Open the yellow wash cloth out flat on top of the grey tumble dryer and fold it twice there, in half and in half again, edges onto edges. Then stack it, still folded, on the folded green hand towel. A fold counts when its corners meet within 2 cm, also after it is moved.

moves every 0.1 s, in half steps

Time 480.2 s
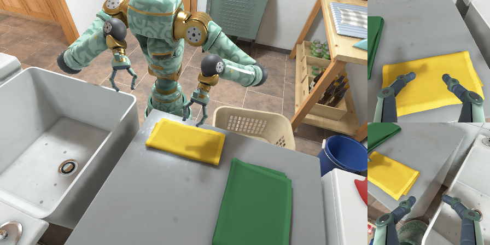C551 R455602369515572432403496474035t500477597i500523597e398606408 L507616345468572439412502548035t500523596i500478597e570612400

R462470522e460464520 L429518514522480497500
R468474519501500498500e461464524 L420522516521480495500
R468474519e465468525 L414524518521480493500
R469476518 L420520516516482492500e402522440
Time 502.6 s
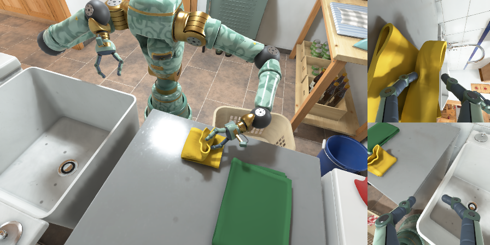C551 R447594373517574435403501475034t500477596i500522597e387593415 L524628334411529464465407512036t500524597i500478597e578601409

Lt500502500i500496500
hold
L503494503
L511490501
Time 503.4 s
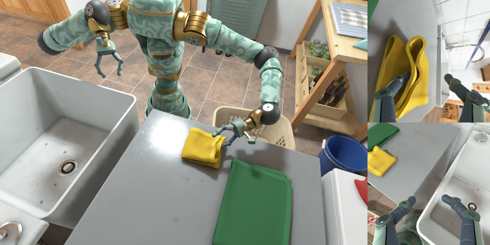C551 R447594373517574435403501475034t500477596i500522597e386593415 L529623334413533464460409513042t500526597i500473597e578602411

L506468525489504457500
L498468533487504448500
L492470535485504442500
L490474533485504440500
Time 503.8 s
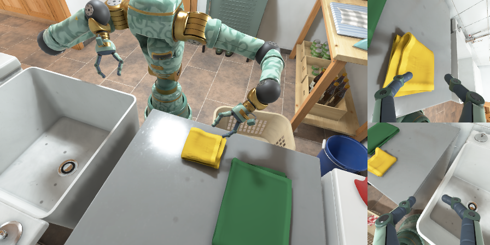C551 R447594373517574435403501475034t500477596i500522597e386593415 L530617340430560462430432522042t500526597i500473597e580600416

L485480531487504439500
L476488527489504439500
L470496520491504440500
L467500515492504442500
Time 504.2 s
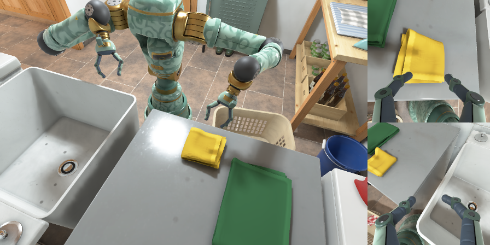C551 R447594373517574435403501475034t500477596i500522597e387593415 L526615345462582458408473529042t500526597i500473597e580594412

L470502512494502452500
L478502510496502466500
L487502507498502482500
L495500503
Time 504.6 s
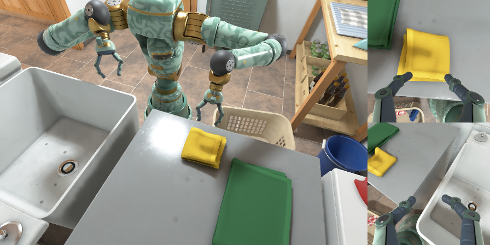C551 R447594373517574435403501475034t500477596i500522597e387593415 L521616347485588455405499531042t500526597i500473597e578587404

L499498502500500498500
hold
hold
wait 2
L498498500
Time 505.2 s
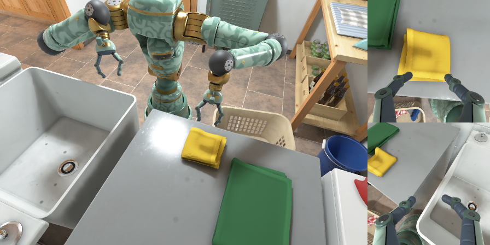C551 R447594373517574435403501475034t500477596i500522597e387593415 L521616347485588455405500531042t500526597i500473597e577587404

hold
hold
hold
L506508499500500502500t500495500i500505500
L515520492501500504500
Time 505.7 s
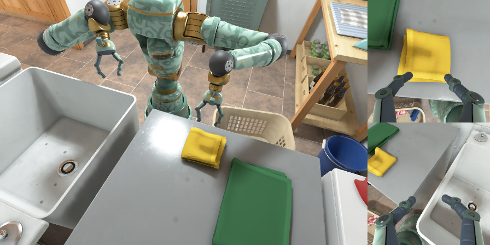C551 R447594373517574435403501475034t500477596i500522597e387593415 L522617346485588455405499531040t500525597i500474597e577587404

L523532486501500506500t500495500i500505500
L531540482504500507500t500496499i500505499
L532542480502500508500t500492498i500512497
L528540481501502506500t500499500i500501500
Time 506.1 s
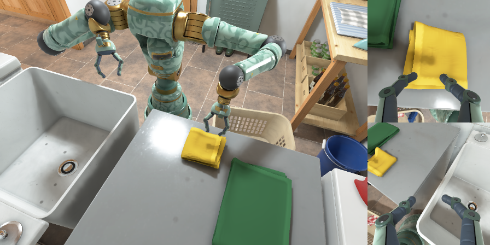C551 R447594373517574435403501475034t500477596i500522597e387593415 L528625342480588457405494531026t500518596i500482596e579591407

L520534489501502504500t500502501
L511526495500500502500
L504520499
L500518502
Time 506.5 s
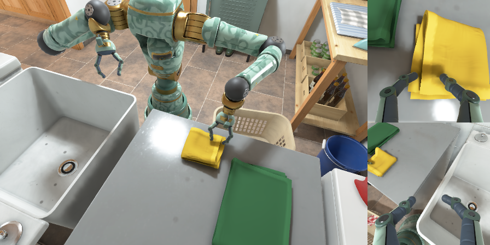C551 R447594373517574435403501475034t500477596i500522597e387593415 L531632339478588458405491531029t500520597i500480597e579592408

L499514502
L499508502
Le500504500
hold
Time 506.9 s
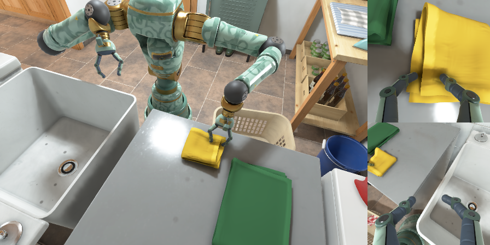C551 R447594373517574435403501475034t500477596i500522597e387593415 L531634339478588458405492531028t500520597i500481597e579592408

L499500502
hold
L500500502t500495500i500505500
L502500501500500502500t500495499i500506499
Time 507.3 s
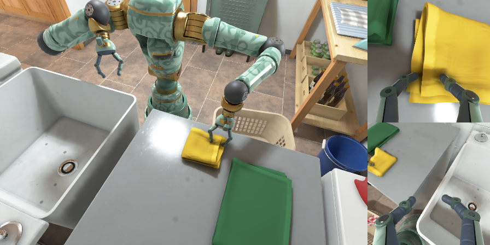C551 R447594373517574435403501475034t500477596i500522597e387593415 L531635339478588458405491531025t500518597i500482597e579592408

L504498501501500504500t500491497i500512496
L504498501501500504500t500487496i500517494
L504498501501500504500
L502498501t500491497
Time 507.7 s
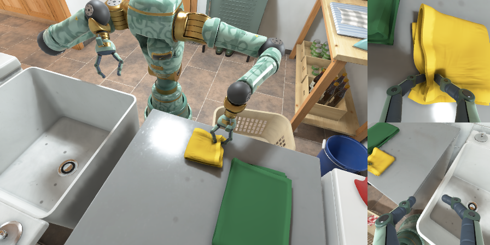C551 R447594373517574435403501475034t500477596i500522597e387593415 L532635339475588459406488531008t500511595i500492594e579593409

Lt500493498i500506498
L500492502t500496499i500503500
L500484502t500497500i500501501
L498476499t500498500i500500501
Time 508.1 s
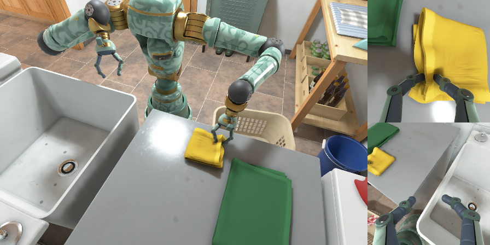C551 R447594373517574435403501475034t500477596i500522597e387593415 L532632339475588459406488531009t500511596i500491595e579593409

L495472495t500499500
L494468493i500501500
L496468491
L497480495i500500501
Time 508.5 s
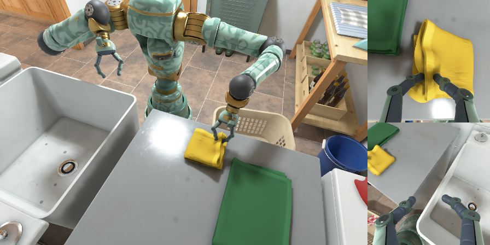C551 R447594373517574435403501475034t500477596i500522597e387593415 L532626337475588459406488531010t500511596i500490596e578591407

hold
hold
hold
Lt500504501i500496500
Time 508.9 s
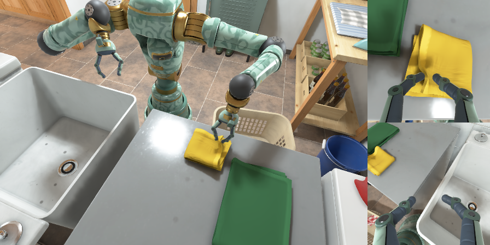C551 R447594373517574435403501475034t500477596i500522597e387593415 L531626337475588459406488531010t500510596i500490597e578591406

hold
hold
Lt500502500
L500496502t500505500i500495500
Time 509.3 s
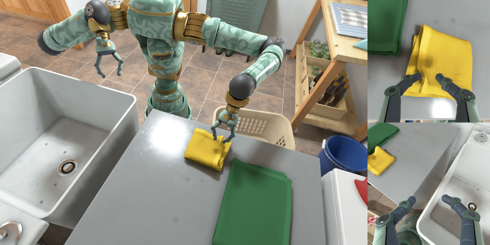C551 R447594373517574435403501475034t500477596i500522597e387593415 L531626337475588459406488531018t500515596i500486597e578591406

L502496500499502496500t500512500i500488500
L505494497498504492500
L509490494495508487500
L510488491494510485500
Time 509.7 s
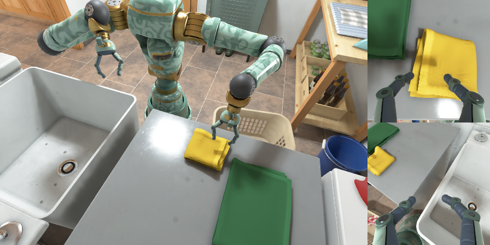C551 R447594373517574435403501475034t500477596i500522597e387593415 L533625335480588458407496536040t500526596i500475597e578590405

L509484494495506489500
L506480499497504495500
L502482501
L500486502500500500500
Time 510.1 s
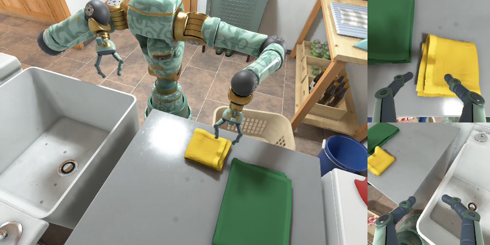C551 R447594373517574435403501475034t500477596i500522597e387593415 L534622334482588457408500538041t500526596i500474597e578590405

hold
L499496502
hold
hold
L494508508t500495500i500505500
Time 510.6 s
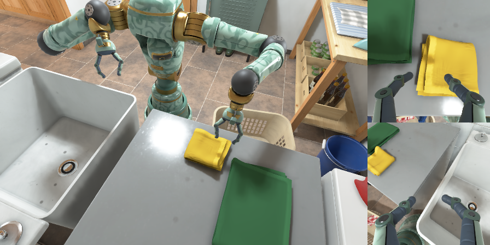C551 R447594373517574435403501475034t500477596i500522597e387593415 L534621334482588457408500538041t500526596i500474597e578589405

L489518513
L486528518500502500500t500495500i500505500
L482536519
L484536518500502500500t500495499i500508498
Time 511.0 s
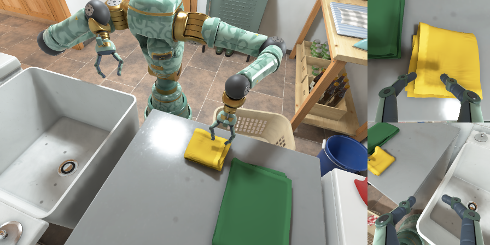C551 R447594373517574435403501475034t500477596i500522597e387593415 L531629337482588457408500539030t500521596i500479597e578591406

L489528513t500497500i500503500
L494522508t500495499i500506499
L497518505t500500501i500499501
L499512502t500501500
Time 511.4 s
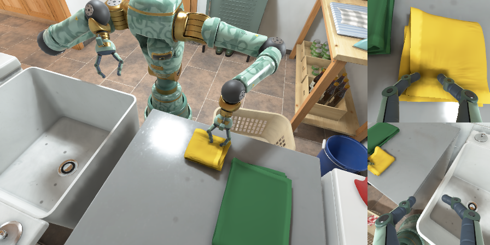C551 R447594373517574435403501475034t500477596i500522597e387593415 L530634338481588457408500539023t500517596i500484596e578591406

L499506502
hold
L499502502t500502500i500498500
Lt500502501
hold
Lt500497501i500503501
Lt500496501
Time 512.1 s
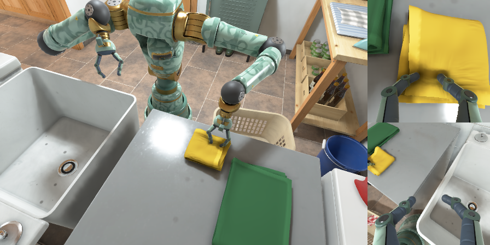C551 R447594373517574435403501475034t500477596i500522597e387593415 L530634338481588457408500539022t500516596i500483597e578591405

L497500505t500495500i500504500
L495500505t500494500i500505500
L495500503t500494500i500506500
L495500503t500494500
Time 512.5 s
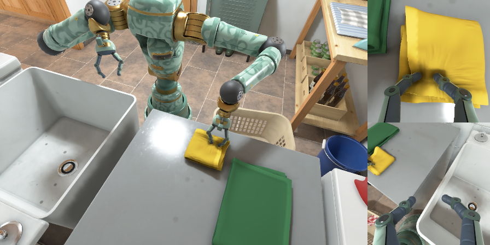C551 R447594373517574435403501475034t500477596i500522597e387593415 L529634339481588457408500539015t500511597i500485598e578591405

L495500505t500493499i500506499
L495502505t500493499i500508499
L495502503t500493499
L495500503t500494500i500503499
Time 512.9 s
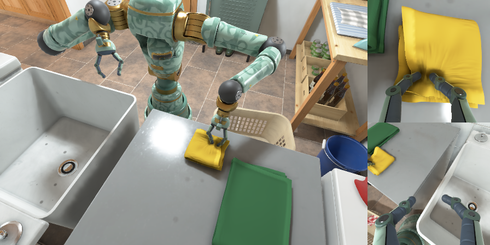C551 R447594373517574435403501475034t500477596i500522597e387593415 L528634339481588457408500539010t500505597i500485598e578590405

L495500505t500494499
L495502503t500493499
L497500503t500496498i500510497
L499494502t500493495i500517494
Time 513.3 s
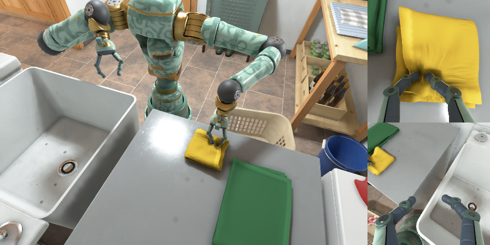C551 R447594373517574435403501475034t500477596i500522597e387593415 L527634339481588457408500539006t500501597i500484598e578590405

L499490502t500490493i500523491
L499486502
L499484504
hold
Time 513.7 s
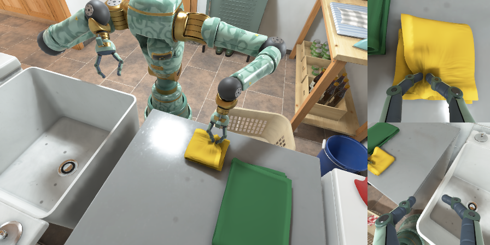C551 R447594373517574435403501475034t500477596i500522597e387593415 L527632339481588457408500539001t500501596i500488596e578590405

L500496502
hold
hold
L499504502
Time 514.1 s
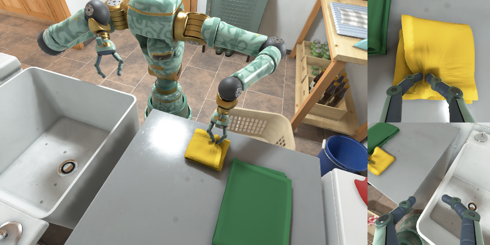C551 R447594373517574435403501475034t500477596i500522597e387593415 L527632339481588457408500539001t500501596i500488596e578590405

L499510502
L499512502
L499508502
L499504502
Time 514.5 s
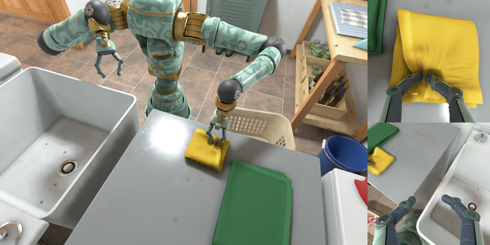C551 R447594373517574435403501475034t500477596i500522597e387593415 L527634339481588457408500539001t500501596i500488596e578590405

L499502504
L500500506
L498500509
L497500511
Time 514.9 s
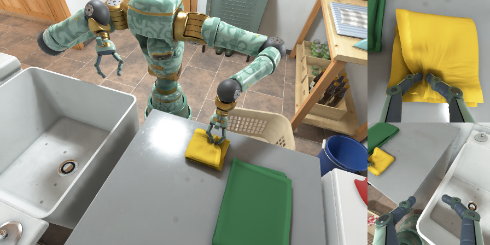C551 R447594373517574435403501475034t500477596i500522597e387593415 L527634340481588457408500540001t500501596i500488596e578591405

L495500514
L495500514
L497498511
L498496509
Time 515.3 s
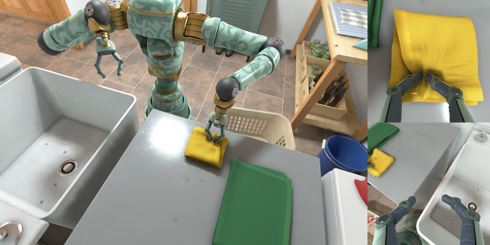C551 R447594373517574435403501475034t500477596i500522597e387593415 L526634342481588457408500539001t500501596i500488596e578592406

L500494506
L499486504
L499482502
L499488502
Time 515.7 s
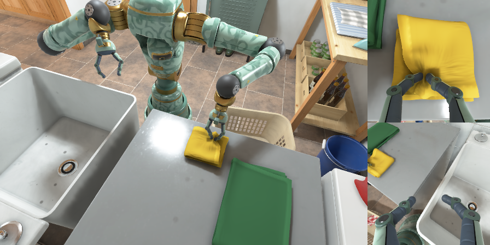C551 R447594373517574435403501475034t500477596i500522597e387593415 L526632342481588457408500539001t500501596i500488596e578592406

L499494502
hold
hold
L503498503
L505498503500498498500
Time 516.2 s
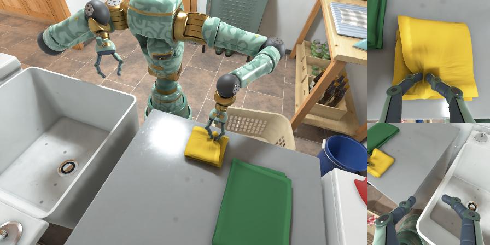C551 R447594373517574435403501475034t500477596i500522597e387593415 L527631342481588457408500540001t500501596i500488596e578592407

L507500502500496498500
L509500502500496500500
L509500502
L507498502498498500500
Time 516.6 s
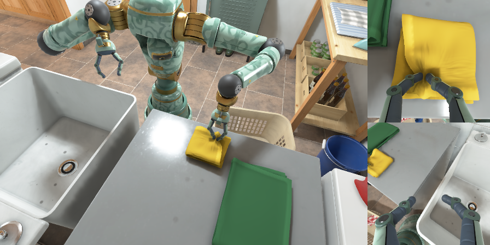C551 R447594373517574435403501475034t500477596i500522597e387593415 L529632342483588457407500537001t500501596i500488596e579593408

hold
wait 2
Lt500494496i500514494
Lt500506500i500503498
Lt500520501i500490500
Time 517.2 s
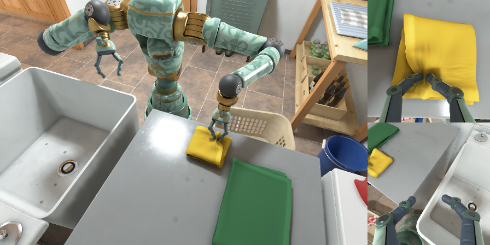C551 R447594373517574435403501475034t500477596i500522597e387593415 L529632342483588456407500537003t500502595i500489596e579593408

Lt500524501i500485501
Lt500519500i500485501
Li500492500
Lt500503500
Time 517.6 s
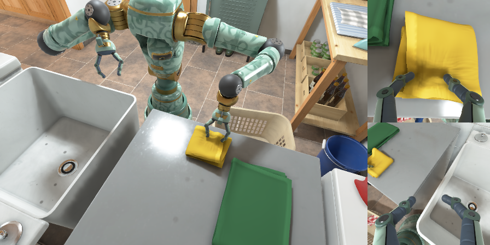C551 R447594373517574435403501475034t500477596i500522597e387593415 L529632342483588456407500537040t500526596i500475597e579593408

hold
L502498501
L506498500
L508498500
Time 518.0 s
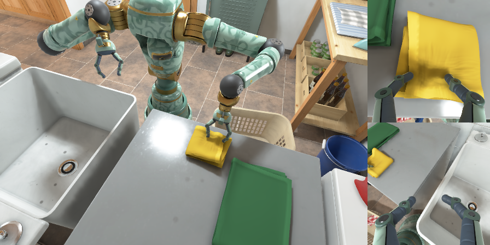C551 R447594373517574435403501475034t500477596i500522597e387593415 L530632342483588456407500537041t500527597i500475597e579594409

L508496498
L506492499
L504488501
L504480499
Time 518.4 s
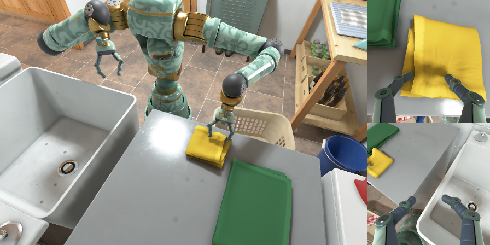C551 R447594373517574435403501475034t500477596i500522597e387593415 L532630341483588456407500537041t500527597i500474597e579594409

L503472497
L504468493
L504468484500502500500
L504474483
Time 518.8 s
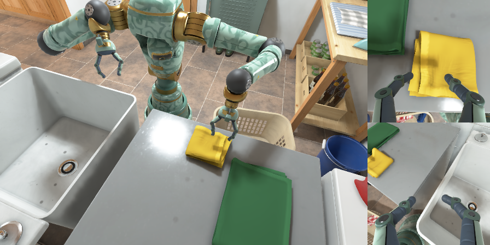C551 R447594373517574435403501475034t500477596i500522597e387593415 L533624338482588456407500537041t500527597i500474597e579593408

L503482487
L502488493
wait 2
L499498502
hold
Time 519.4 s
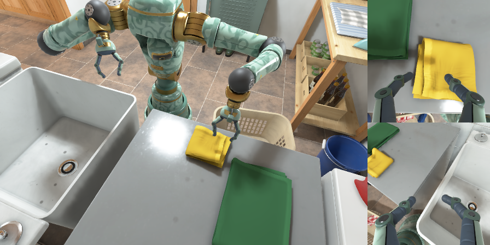C551 R447594373517574435403501475034t500477596i500522597e387593415 L533622336482588456407500537041t500527597i500474597e578591406

R506502500500498500500 L500498502
R519506495502496501500 L504498501
R538514486505492503500 L511500501502502500500
R559524479505486503500 L518500499
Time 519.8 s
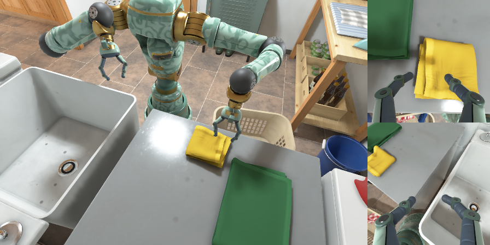C551 R452596371519576437404500471034t500477596i500522597e390593411 L534622336482589457408500538041t500527597i500474597e578591406

R572532474507482502500 L522500498
R579534470509480504500 L523498500
R581534469507480504500 L525498500
R581536469507480504500 L524500498
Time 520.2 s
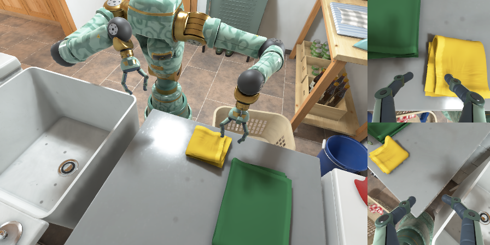C551 R469604364525580445409499458034t500477596i500522597e403596402 L540623335482589457408500538041t500527597i500474597e579594408

R577540470507482502500e561508472 L522502498e503498503
R569544472507484502500 L523506500e504498509
R564548476507484502500 L523508500
R561550478505484503500 L522508498500502498500
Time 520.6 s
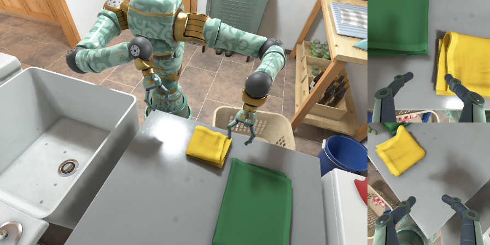C551 R486614358530584454416500446034t500477596i500522597e416599396 L545624335482589457408500538041t500527597i500474597e579594410

R559552479505486505500 L523508500
R557552479505488505500 L521510501500502500500
R551546481503490503500 L516512500
R540538486502492501500 L513516501
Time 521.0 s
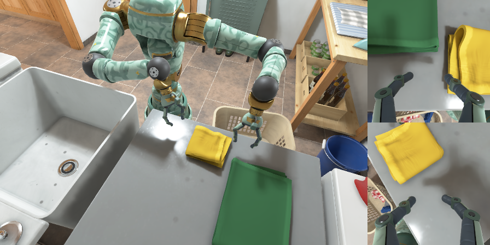C551 R499626353531586460421499438034t500477596i500522597e429602395 L550627334482589458408500540041t500527597i500474597e580596412

R531532490502494500500 L507520502
R521528495 L501524506
R516524496 L497526505
R514520497e517504502 L497526505500502500500
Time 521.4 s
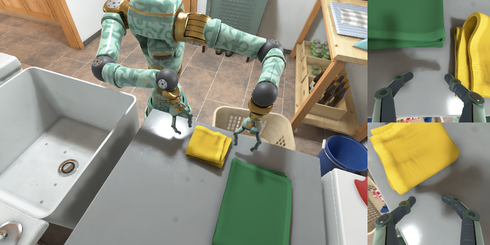C551 R504633351532587462423500436034t500477596i500522597e435605395 L551633334482589457408500540041t500527597i500474597e580597412

R510516498e515500500 L499520504
R506512500 L499514504
R502506501 L499506502
R500500502 L499500502
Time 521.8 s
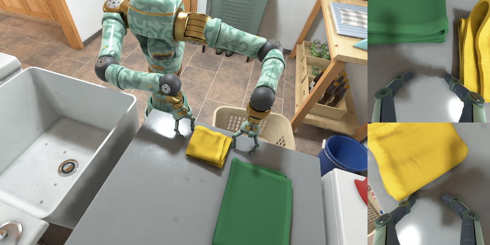C551 R506636350532587462423500436034t500477596i500522597e436606395 L551636334481589458409500540041t500527597i500474597e580596413

hold
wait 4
R497498503
hold
hold
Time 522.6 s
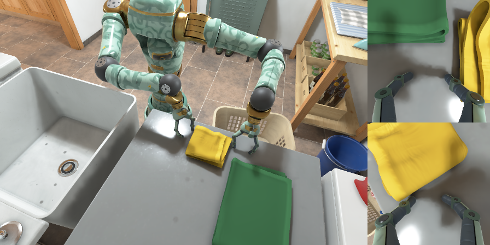C551 R506636350532587462423500436034t500477596i500522597e436606395 L551636334481589458409500540041t500527597i500474597e580596413

R499498504
hold
hold
L497498505
R500498502 L494498508
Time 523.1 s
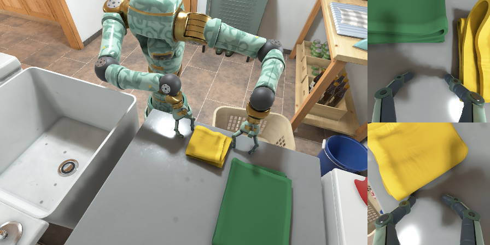C551 R506636350532587462423500436034t500477596i500522597e436606395 L551637335481589458409500540041t500527597i500474597e580597413

L492498510
R500498502 L492498510
R500498502 L492498510
R500498502 L493498512
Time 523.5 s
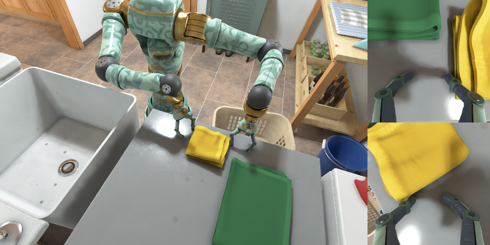C551 R507636350532587462423500436034t500477596i500522597e437606395 L549637337481589458409500540041t500526597i500474597e580597414

R500498502 L491498513
L492496510
R500498502 L494496508
hold
